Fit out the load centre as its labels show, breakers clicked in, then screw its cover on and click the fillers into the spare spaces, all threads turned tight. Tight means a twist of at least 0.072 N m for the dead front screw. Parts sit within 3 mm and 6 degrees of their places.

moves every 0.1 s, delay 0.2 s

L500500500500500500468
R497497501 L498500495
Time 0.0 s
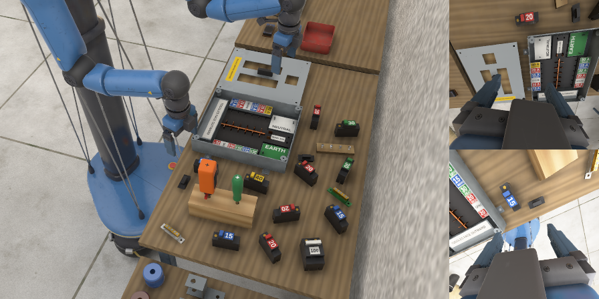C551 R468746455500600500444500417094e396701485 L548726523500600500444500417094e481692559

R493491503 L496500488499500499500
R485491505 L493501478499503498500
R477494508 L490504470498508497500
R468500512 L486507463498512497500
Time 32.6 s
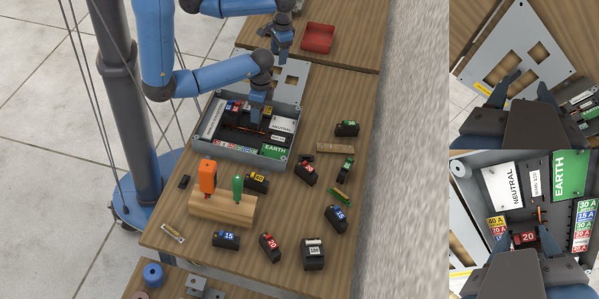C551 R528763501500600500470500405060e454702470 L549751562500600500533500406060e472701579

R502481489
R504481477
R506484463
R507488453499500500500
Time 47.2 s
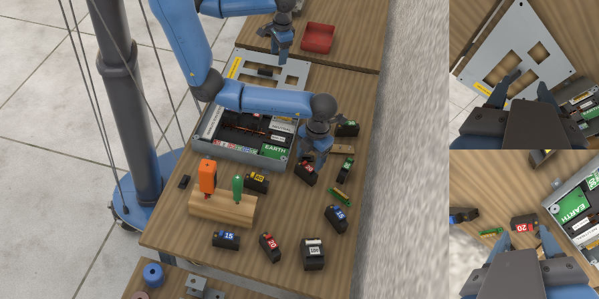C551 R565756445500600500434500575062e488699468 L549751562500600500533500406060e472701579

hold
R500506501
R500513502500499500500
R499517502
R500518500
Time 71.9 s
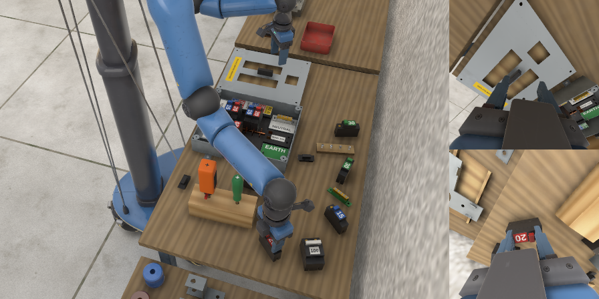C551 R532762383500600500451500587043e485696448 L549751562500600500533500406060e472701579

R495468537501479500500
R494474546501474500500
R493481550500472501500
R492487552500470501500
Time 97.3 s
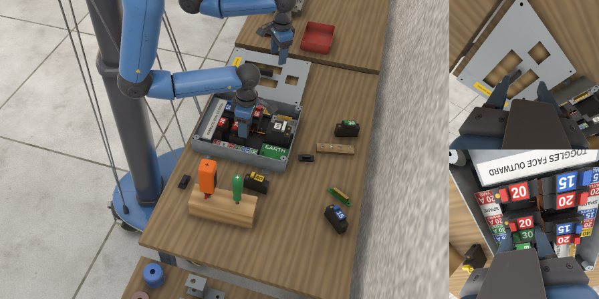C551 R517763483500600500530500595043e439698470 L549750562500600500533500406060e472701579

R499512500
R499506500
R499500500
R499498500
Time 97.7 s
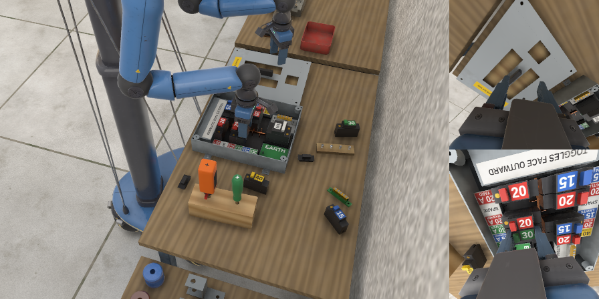C551 R517763483500600500530500595043e439698470 L549751562500600500533500406060e472701579

hold
hold
hold
R499498501500500500517
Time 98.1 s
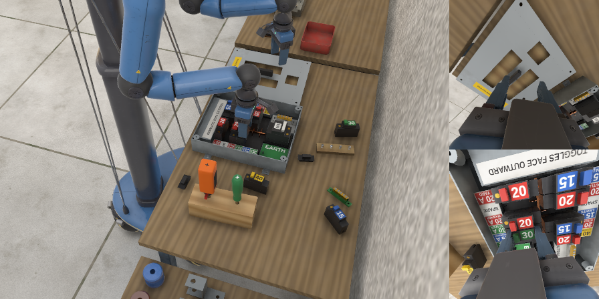C551 R517763483500600500530500595043e438698470 L549751562500600500533500406060e472701579

hold
hold
hold
hold
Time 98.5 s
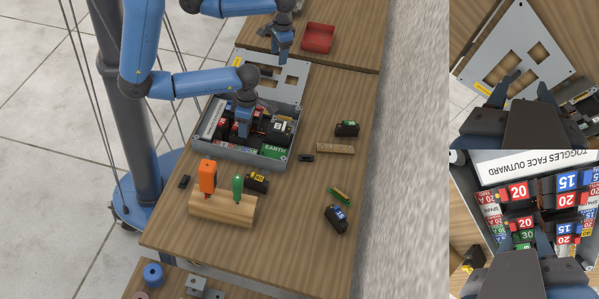C551 R517763483500600500530500595049e438698470 L550751562500600500533500406060e472701579

R500500500
R501499499
R501491499
R501483499500501500500
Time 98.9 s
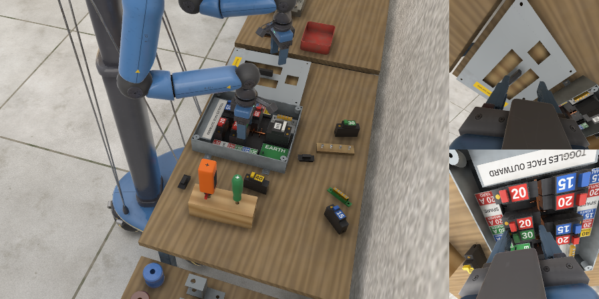C551 R517763483500600500530500595060e438698470 L549751562500600500533500406060e472701579

R506478492500507500503
R513476482500515500500
R523483471500524501500
R530493463500530501500
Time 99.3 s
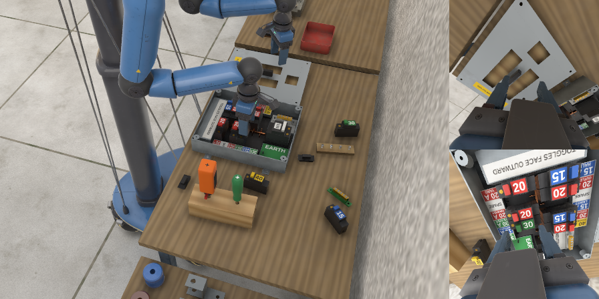C551 R520754479500600500541500591060e440699473 L549750562500600500533500406060e472701579

R533498460500533500503
R532500461499534500503
R530501463499534500500
R528501464499534500500
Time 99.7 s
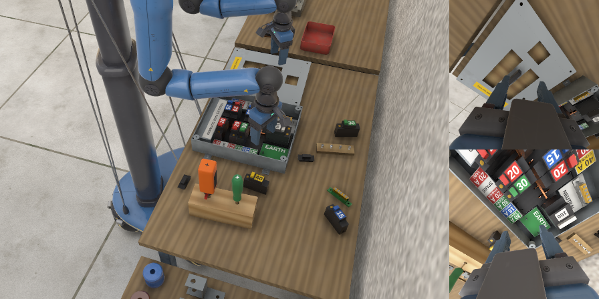C551 R534752462500600500579500561063e456702476 L549751562500600500533500406060e472701579

R528501465499534500500
R528501465500533500500
R528501465500533500500
R528501465499533500500
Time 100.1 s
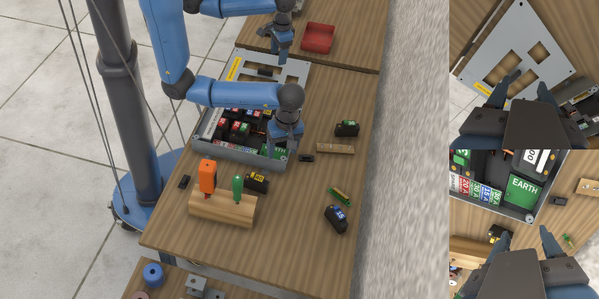C551 R547752446499600501599501513063e472702472 L549750562500600500533500406060e472701579

R528501465499534500500
R528501465499534499500
R529500464499533499500
R530500463500533500500
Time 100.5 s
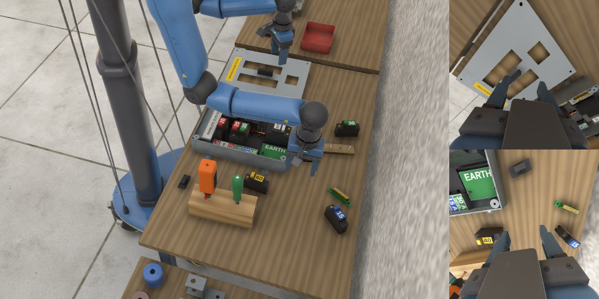C551 R560753431500600500592500461063e487699464 L549751562500600500533500406060e472701579

R531501461500533500500
R531502461499532500500
R528502466499527500500
R523503472499520499500
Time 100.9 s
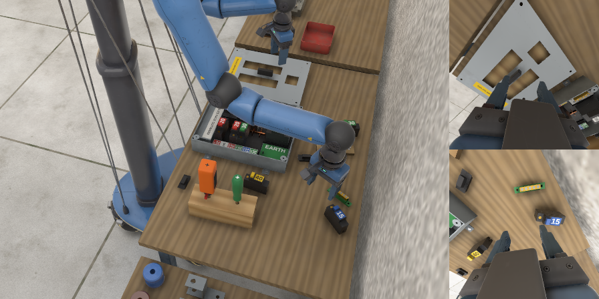C551 R573754414499600500562501421063e504690452 L549751562500600500533500406060e472701579

R515505481500511499500
R508506489500504500500
R503504495
hold
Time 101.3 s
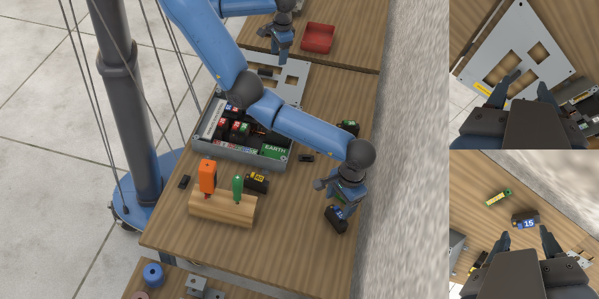C551 R581756404499600501545501411063e514681445 L549751562500600500533500406060e472701579

hold
R500506500
R501512499499499499500
R500517500
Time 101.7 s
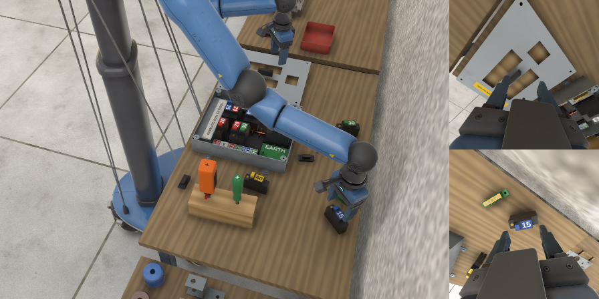C551 R581758404499600500545500411063e515681444 L549751562500600500533500406060e472701579

R500518500
R500515500
R500510500500500500460
R500506500500500500460
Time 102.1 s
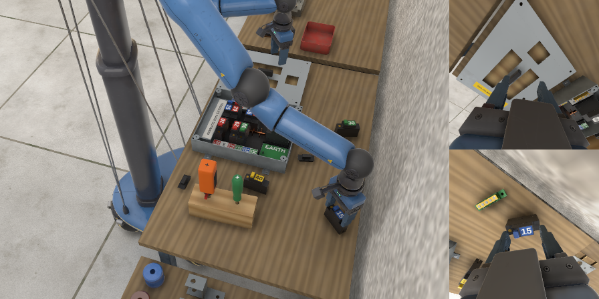C551 R581765404500600499546499411063e517679443 L549751562500600500533500406060e472701579

R500502500500500500460
hold
R500500500500500500460
R500500500500500499490
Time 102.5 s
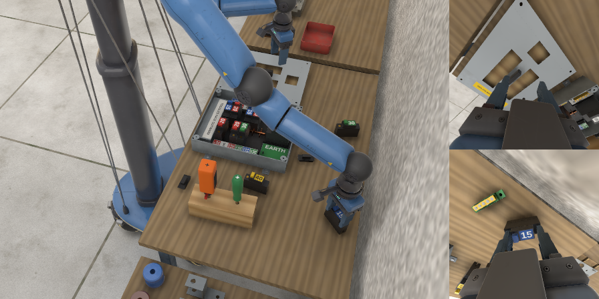C551 R581767404500600500546500411044e518677442 L549751562500600500533500406060e472701579

R500500500500500499490
R500500500500500500490
hold
hold
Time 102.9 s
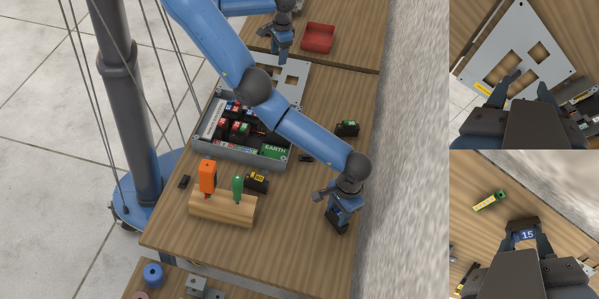C551 R581767404500600500546500411043e518677442 L549751562500600500533500406060e472701579

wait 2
R498493501500498500500
R496486504500495500500
R490484514500488500500
R482485525500480500500
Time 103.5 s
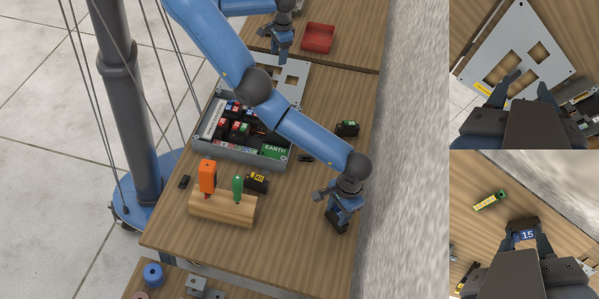C551 R581765404500600500548500412043e515680444 L549751562500600500533500406060e472701579

R475487534500474500500
R472488538500470500500
R471490538500467501500
R473490536500467501500
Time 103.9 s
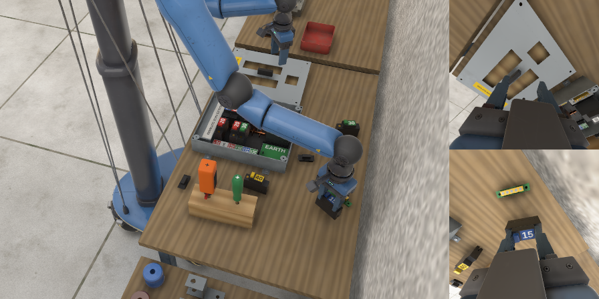C551 R572759416501600500573499432043e500693456 L549751562500600500533500406060e472701579

R474490535500467500500
R475490534500467500500
R476490533500467501500
R476489532500467501500
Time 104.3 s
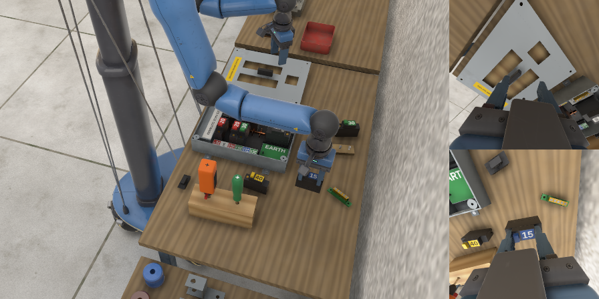C551 R560754432501600499597499477043e485699466 L549751562500600500533500406060e472701579

R475489533501467501500
R476489533501468500500
R476489533500468500500
R475489534500467501500
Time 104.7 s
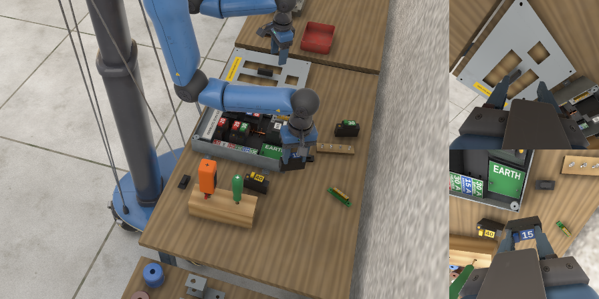C551 R549749446500600499596500527043e472702472 L549751562500600500533500406060e472701579

R474490535500467501500
R474490536501468500500
R472491537501469500500
R472493537500470500500
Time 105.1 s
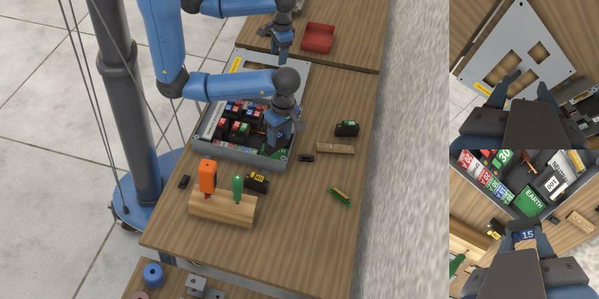C551 R538745462500600499571500571043e459702475 L549751562500600500533500406060e472701579

R475498533500475501500
R480502527501481501500
R486505519501489500500
R492506511
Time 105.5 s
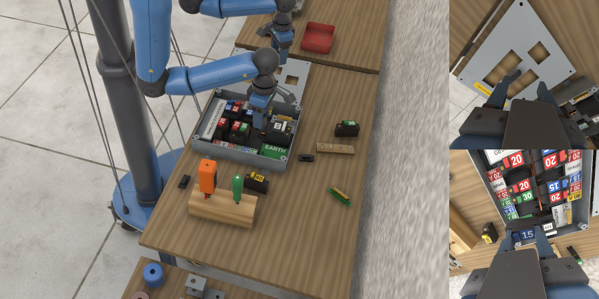C551 R526742477500600499536501593043e447701473 L549751562500600500533500406060e472701579

R497504505
hold
R500500500500500500500
hold
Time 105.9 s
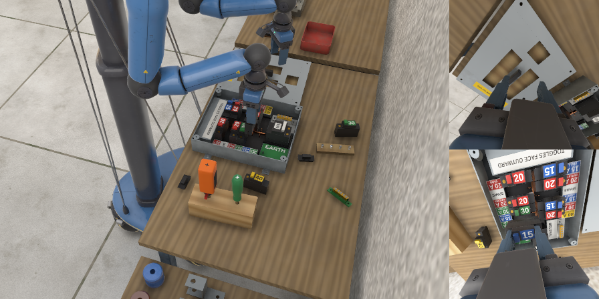C551 R523744481500600500530500595043e445700472 L549751562500600500533500406060e472701579

hold
R500503500
R501508500500500501500
R501516500
R500524500
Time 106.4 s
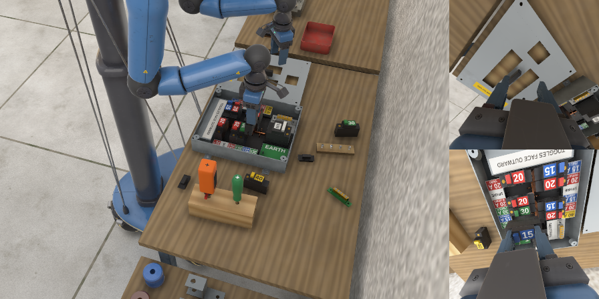C551 R523746481500600500530500595043e445700472 L549751562500600500533500406060e472701579

R499528500
R500527500
R500521500
R499515500
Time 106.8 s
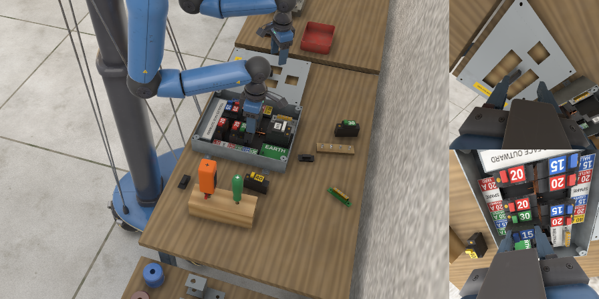C551 R523758481499600500530501595043e444700472 L549751562500600500533500406060e472701579

R499512501
R500511501
R500510500
R499512500
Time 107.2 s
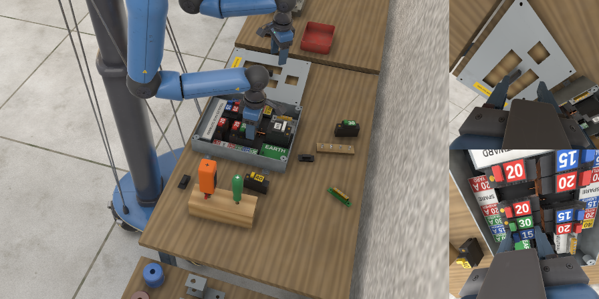C551 R523763481500600500530500595043e444700472 L549750562500600500533500406060e472701579

R499513500
R499512500
R499506500
R499500500
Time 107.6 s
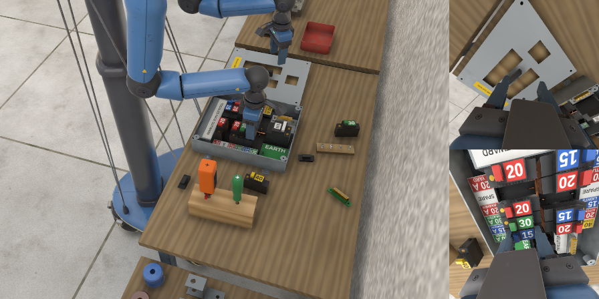C551 R523763481500600500530500595043e445700472 L549750562500600500533500406060e472701579

R499498500
hold
hold
hold
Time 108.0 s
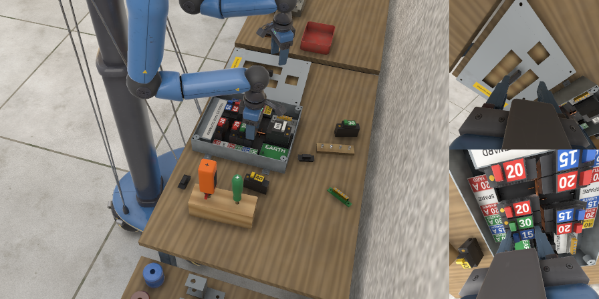C551 R523763481500600500530500595043e444700472 L550751562500600500533500406060e472702579

R500498501500500500517
hold
hold
hold
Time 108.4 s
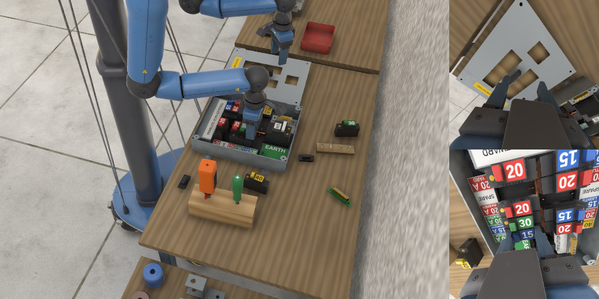C551 R523763481500600500530500595046e444700472 L549750562500600500533500406060e472701579

hold
hold
R500499499
R500492499
R500485500500501500500
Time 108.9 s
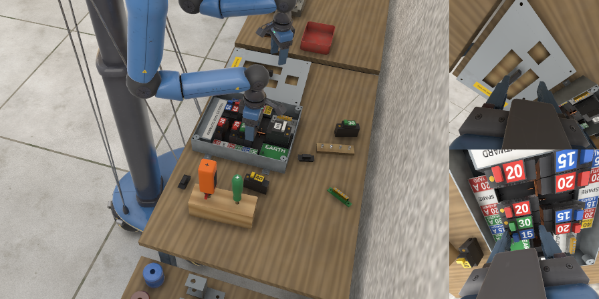C551 R523763481500600500530500595060e444700472 L549751562500600500533500406060e472701579

R499482499500507500500
R499483497500515500503
R500488494500524500500
R501492492500529500500
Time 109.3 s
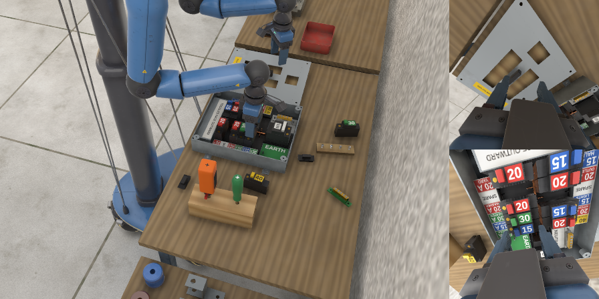C551 R523756481500600500538500593060e444700472 L549751562500600500533500406060e472701579

R501494490500532500500
R501496489500532500503
R500498489500532500500
R500498489500532500500
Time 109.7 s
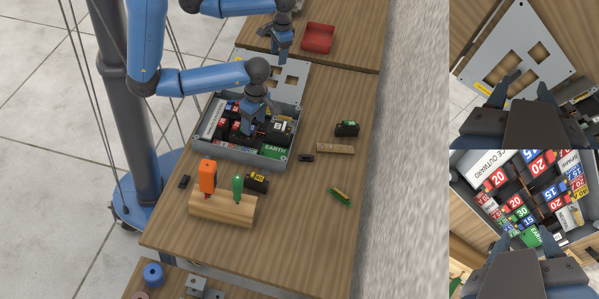C551 R523753477500600500574500567063e444700474 L549751562500600500533500406060e472701579

R500498490500532500500
R501499490500532500500
R501499490500532500500
R501500490499532500500
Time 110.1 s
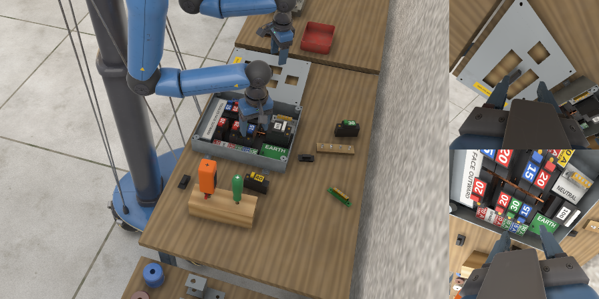C551 R524752472500600500597500523063e444700476 L549751562500600500533500406060e472701579

R501500490499532500500
R500500490500532500500
R500500490500533500500
R500500491500532500500
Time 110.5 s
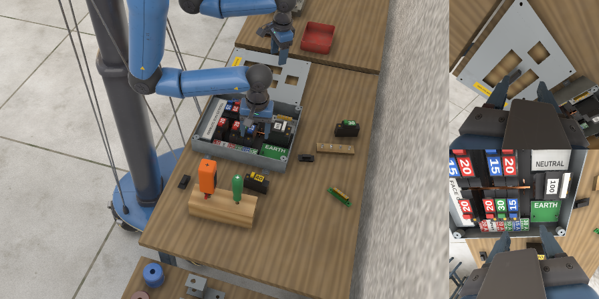C551 R524752468500600500596500474063e445700477 L549751562500600500533500406060e472701579

R500500491500532500500
R500500490500532500500
R500501490500532500500
R501501491500532500500
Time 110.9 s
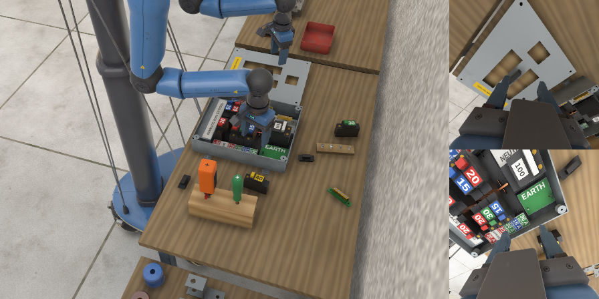C551 R524752463500600500572500430063e446700478 L549751562500600500533500406060e472701579

R501500491500532500500
R500500491500532500500
R500500491500532500500
R501500490500532500500
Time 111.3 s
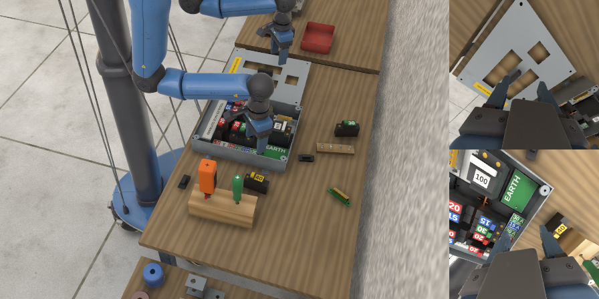C551 R524753459500600500530500404063e447701479 L549751562500600500533500406060e472701579

R501501490500532500500
R500501491500532500500
R500501491500532500500
R500500491500533500500
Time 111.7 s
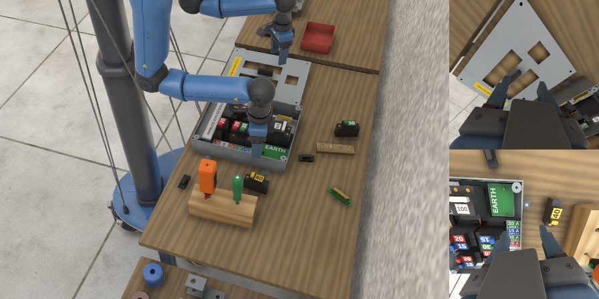C551 R525753455500600500480500402063e449701480 L549751562500600500533500406060e472701579

R500500490500532500500
R501501490500532500500
R501501490500532500500
R500501490499532500500
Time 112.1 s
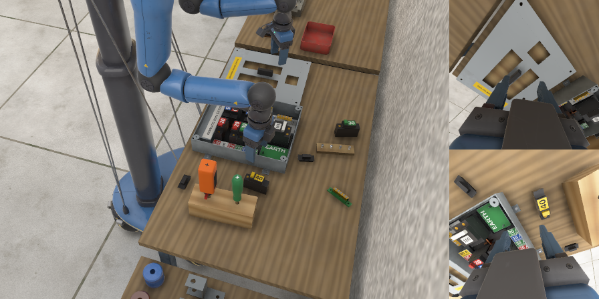C551 R525753450500600500435500424063e451701480 L549751562500600500533500406060e472701579

R500501490499532500500
R501501489500532500500
R501501489500532500500
R500501489500532500500
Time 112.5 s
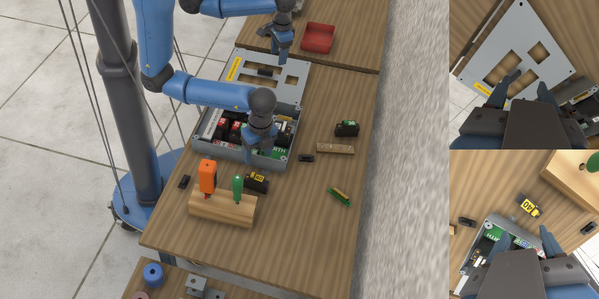C551 R525754446500600500407500464063e454701480 L549751562500600500533500406060e472701579

R500501489500531500500
R500501489500530500500
R501502490500527500500
R501503491500523500500
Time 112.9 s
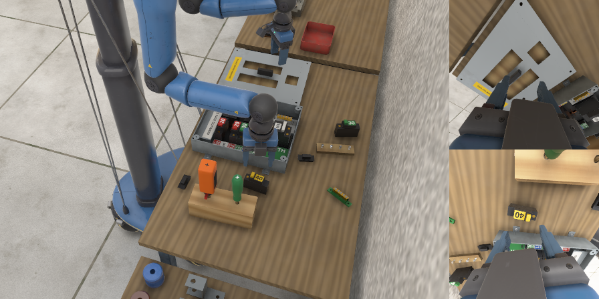C551 R525754441500600500401500513063e456702479 L549751562500600500533500406060e472701579

R500504493499515500500
R500504494499509500500
R500503497
hold
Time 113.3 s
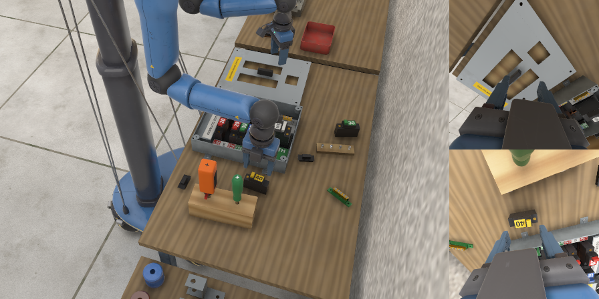C551 R526756437500600500409500541063e458702478 L549751562500600500533500406060e472701579

hold
hold
R499506500500498499500
R499512501501496499500
R499517501501496500500
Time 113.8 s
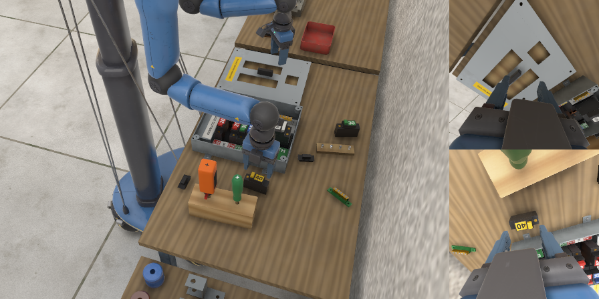C551 R526757437500600500410500543063e458702479 L549751562500600500533500406060e472701579

R500519500
R500515500
R500510500499500500460
R500506500499500500460
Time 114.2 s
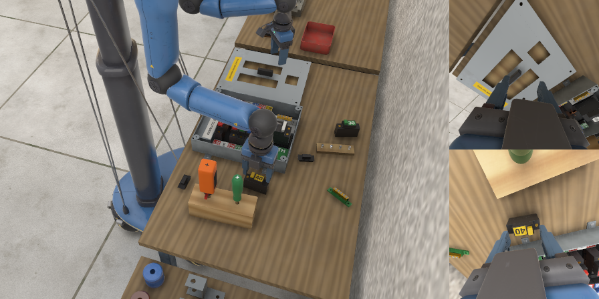C551 R526765437500600501408500539063e458702479 L549751562500600500533500406060e472701579

R499503501500500500460
R500501500500500500460
R500500500500500500490
R500500500500500500490
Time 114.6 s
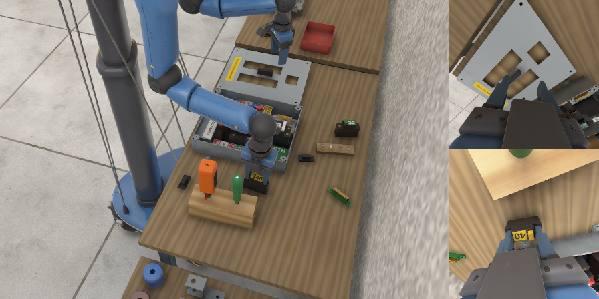C551 R526767437500600500408500539043e458702479 L549751562500600500533500406060e472701579

R500500500500500500490
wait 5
R500493500500496500500
R500486500500491500500
R500482500500484500500
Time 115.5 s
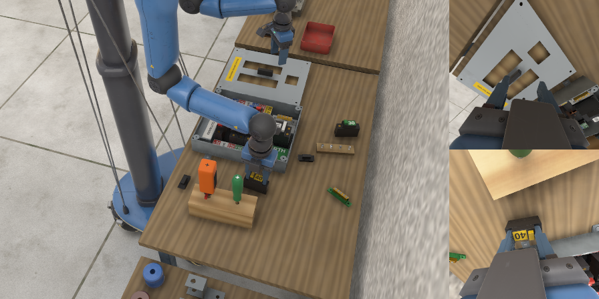C551 R526767437500600500408500538043e458702479 L549751562500600500533500406060e472701579

R500481501500477500500
R500480502500472500500
R500480503500469500500
R500480503500468500500
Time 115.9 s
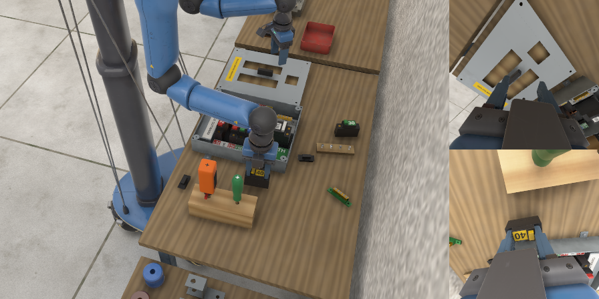C551 R526759437500600500401500510043e457702479 L549751562500600500533500406060e472701579

R501480504500467500500
R501481506500467500500
R501482507500467500500
R501483508500467501500
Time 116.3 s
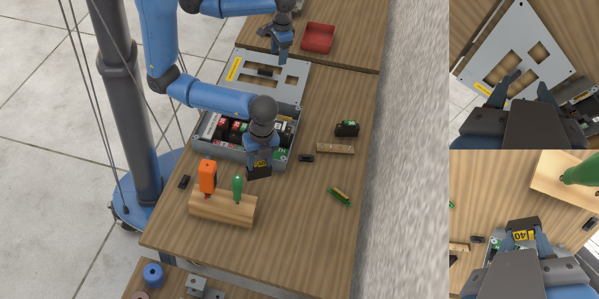C551 R526750439501600500408501461043e457702479 L549751562500600500533500406060e472701579

R502484510500467501500
R502486512500467500500
R502489513500467500500
R502491514500467500500
